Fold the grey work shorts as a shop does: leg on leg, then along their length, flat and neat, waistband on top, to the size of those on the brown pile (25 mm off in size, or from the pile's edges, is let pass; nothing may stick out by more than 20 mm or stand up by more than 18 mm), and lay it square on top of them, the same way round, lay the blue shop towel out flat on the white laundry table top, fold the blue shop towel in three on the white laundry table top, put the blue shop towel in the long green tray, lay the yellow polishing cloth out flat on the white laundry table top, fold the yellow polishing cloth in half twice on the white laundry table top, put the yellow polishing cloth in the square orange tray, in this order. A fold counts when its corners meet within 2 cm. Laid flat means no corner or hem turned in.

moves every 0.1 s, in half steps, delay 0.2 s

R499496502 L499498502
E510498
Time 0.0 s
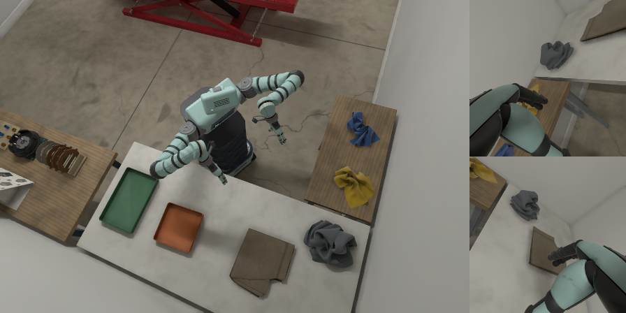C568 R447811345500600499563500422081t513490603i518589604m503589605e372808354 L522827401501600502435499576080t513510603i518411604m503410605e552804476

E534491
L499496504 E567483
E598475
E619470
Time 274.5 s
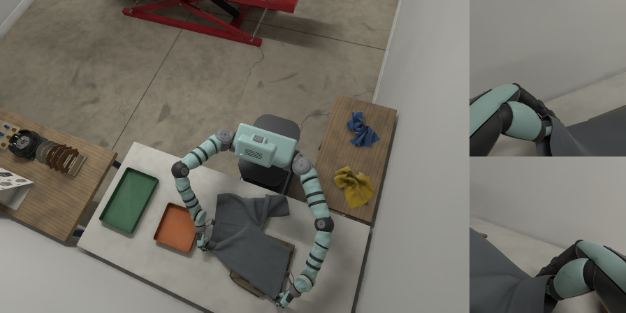C568 R422888263538578451460466415000t513535604i519542605m503538605e399813355 L511883201440580493532532589000t514462604i518457605m504465604e574836287

R497494497t500485500i500515500m500517500 L499496498t498517501i500486500m500478502
Rt500483501i500514499m500517500 Lt499518501i500486499m500481500
Rt499489501i500508500m500509500 L499494503t499515501i500492500m501492500
R499496503t500496500i500503500m500503500 L500494504t500504500i500498500m500498500
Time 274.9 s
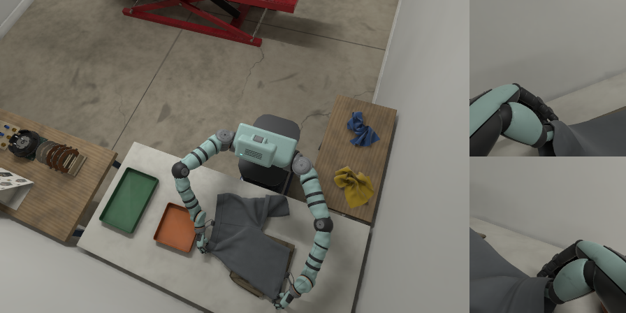C568 R422888262538578451460466415007t513530604i517551606m503550605e400813355 L511883200440580494532532589008t513470604i518449605m503449606e573837287

Lt500499500
Rt500501500i500499500 Lm500501500
hold
hold
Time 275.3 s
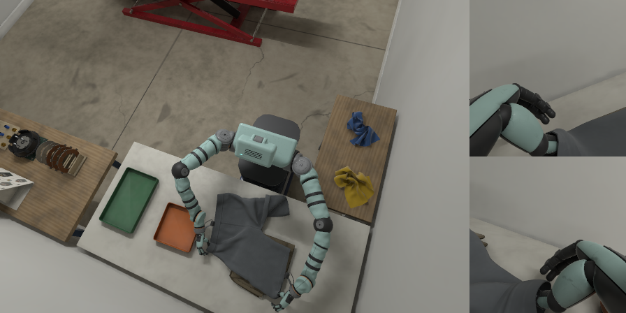C568 R422888262538578451460466415025t513520604i518558605m503558605e399813355 L511882200440580494532532589026t513480604i518442605m503442605e573837287

hold
hold
L498496505
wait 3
R495494504 L503494503
R490490506 L509492501
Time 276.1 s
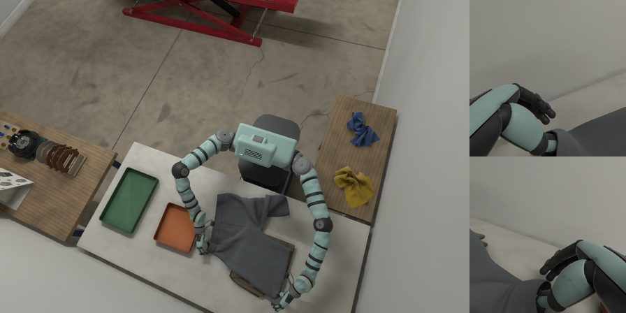C568 R422888262538578451460466415024t513521605i518558605m503558605e399813355 L511883200440580494532532589024t513479604i518442605m504442605e573837287

R484488508 L516488498
R480486510 L522484496
R478482511 L522482496
R478480511 L523482497
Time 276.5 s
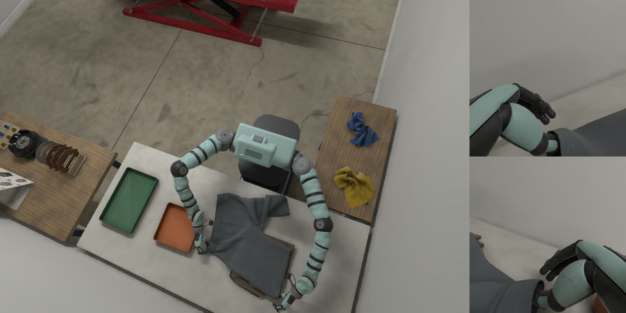C568 R419886263538578451460466415024t513521605i518558605m503558605e398813356 L513881199440580494532532589024t513479604i518442605m504442605e573836287

R479478513 L525482497
R478476515 L528482493
R479474517 L526478496
R481470518 L525474503
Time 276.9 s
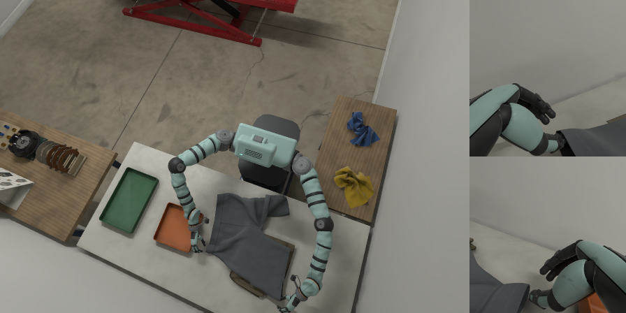C568 R414882265538578451460466415024t513521605i518558605m503558605e395811361 L519878197440579494532532589024t513480605i518442605m504442605e574836287

R486464519 L523466510
R488456518e501474519 L519460516
R487446520 L517452521
R486438525 L517442528
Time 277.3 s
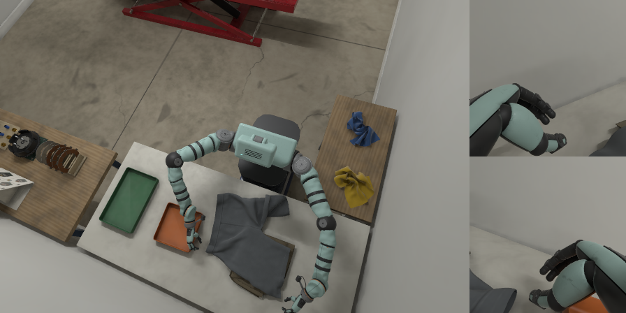C568 R410876268538578450460466415024t513521605i518558605m503558605e393808366 L524873197440580493532532589024t513479605i518442605m504442605e576833288

R486432525 L518432536
R490428523 L519430542
R495438519 L515444537
R495456515 L510460526
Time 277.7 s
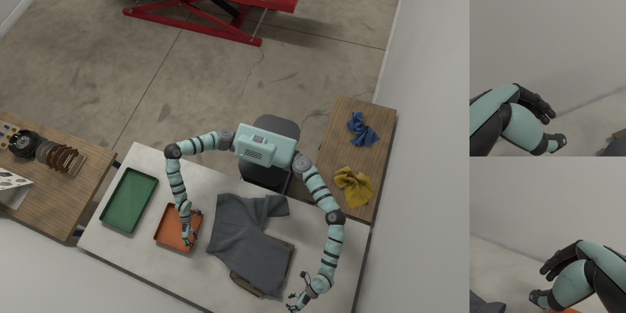C568 R407862273538578450460465415024t513521605i518558605m503558605e393799375 L528860203440580493532532589024t513479605i518442605m504442605e585823293

R497478508 L505478513
R499492503
hold
hold
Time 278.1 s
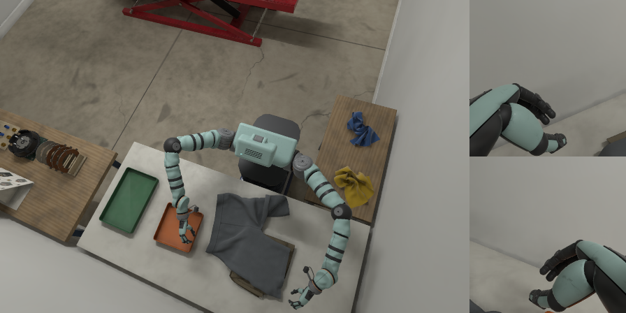C568 R406855275538578451460466415024t513521605i518558605m503558605e393794380 L530853207440580493532532589024t513479605i518442605m504442605e590817297

R501494504500500500500
B492501500
B479502500
B465504500
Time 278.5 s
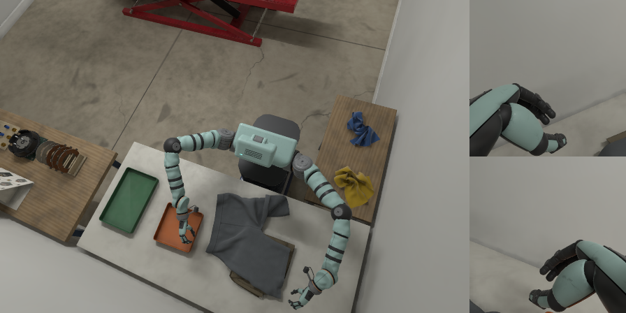C568 R406855275538578451460466415024t513521605i518558605m503558605e393794380 L530853207440580494532532589024t513479605i518442605m504442605e590816297

B454505500
B446506500
B443506500
B445506499
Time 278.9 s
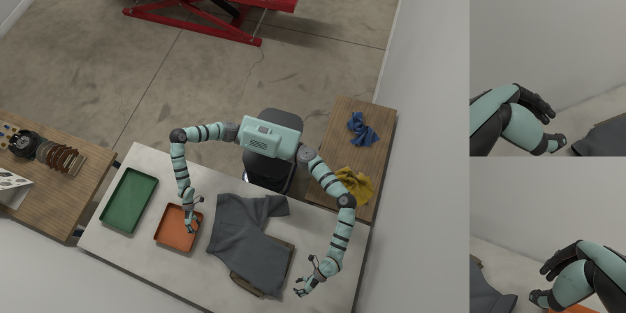C568 R415854291538578451460466415024t513521605i518558605m503558605e401794394 L539853222440579493532532589024t513479605i518442605m504442605e598816310

R497504497 B451505499
B460504500
B472503500
B487502500
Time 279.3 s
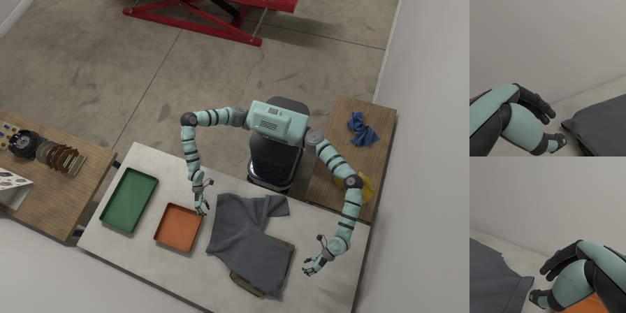C568 R426854312538578451460466415024t513521605i518558605m503558605e412794414 L550853243440579493532532589024t513479605i518442605m504442605e608817330

hold
hold
hold
hold
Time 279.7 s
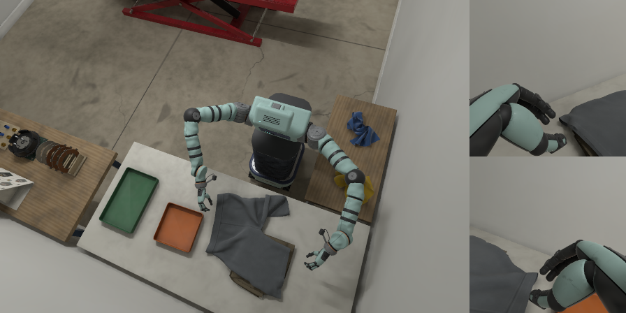C568 R428855315538578451460466415024t513521605i518558605m503558605e415795420 L552854247440580494532531589024t513479605i518442605m504442605e611817337

L503488512
hold
hold
hold
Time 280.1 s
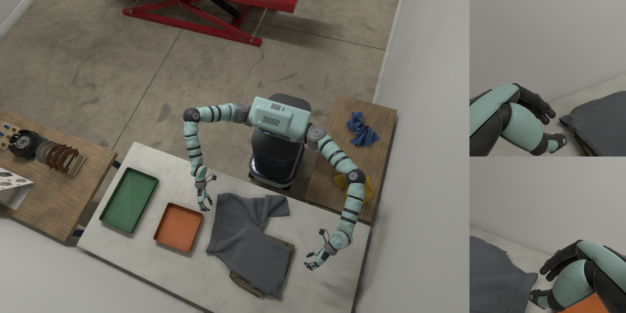C568 R428854316538578451460466415024t513521605i518558605m503558605e416794421 L552853248440579493532532589024t513479605i518442605m504442605e612816337

hold
hold
L498494505
L487490501497498503500
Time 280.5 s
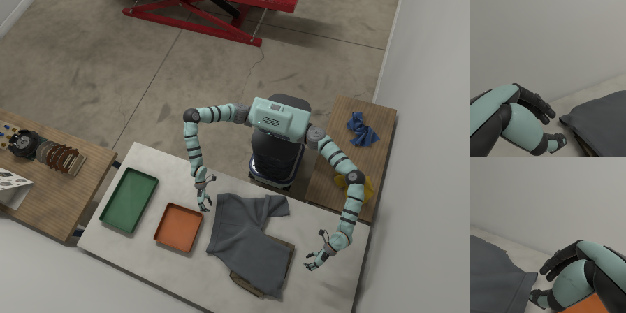C568 R428855315538578451460466415024t513521605i518558605m503558605e415794420 L552853247440580494532532589024t513479605i518442605m504442605e612816337

L473484498493494509500
L462478496491490514500
L454474497490486519500
L447470497492482523500
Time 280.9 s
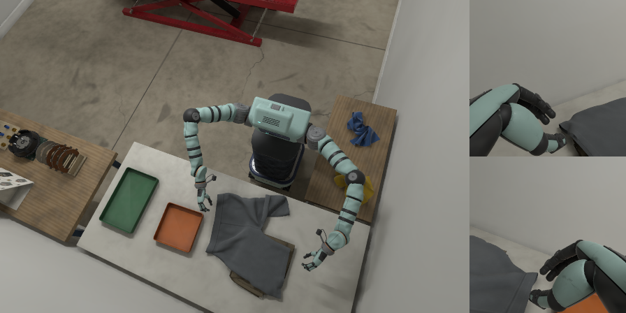C568 R428855316538578451460466415024t513521605i518558605m503558605e415794420 L548851246436576489528536589024t513479605i518442605m504442605e612817337

L442468501494476524500
L443474508498472522500
L448482516504468520500e486504491
L453494527512464515500e489512489
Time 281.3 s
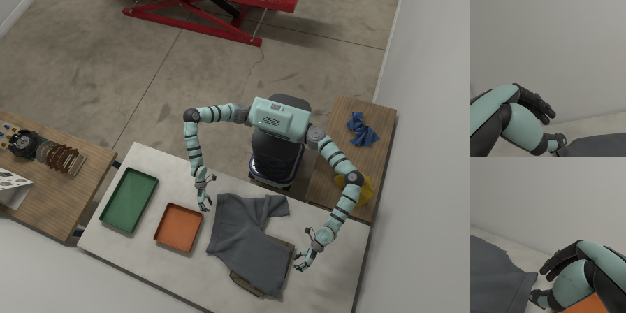C568 R428855316538578451460466415024t513521605i518558605m503558605e415794420 L535845245427564475507543590024t513479605i518443605m504442605e611818336

L460512540522464506500e489516489
L466526556528468495500e487512490
R501498504 L472542576535474484500e486512491
L477546595538480476500e486508491
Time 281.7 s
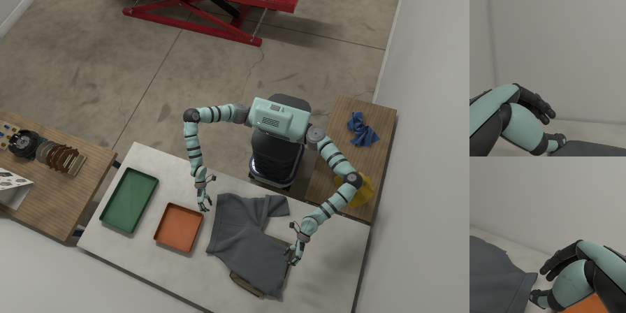C568 R428855316538578451460466415024t513521605i518558605m503558605e416794421 L525846251431562464480532593024t513479605i518443605m504442605e610819335

L485548609539488467500e488508492
L497544617535496458500e488510492
L506536618533504453500e488510492
L515526613528510452500e489506494
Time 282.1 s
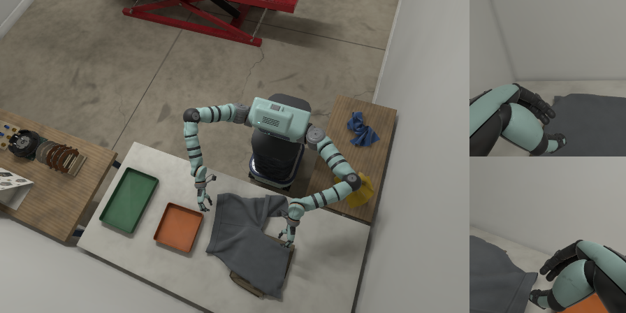C568 R428855316538578451460466415024t513521605i518558605m503558605e416794420 L522857273450583475472511595024t513479605i518443605m504442605e608821334

L521518601523516454500e489508494
L524510587518518458500e489508494
L524504570514518464500e489508494
L519500553510516470500e491506495
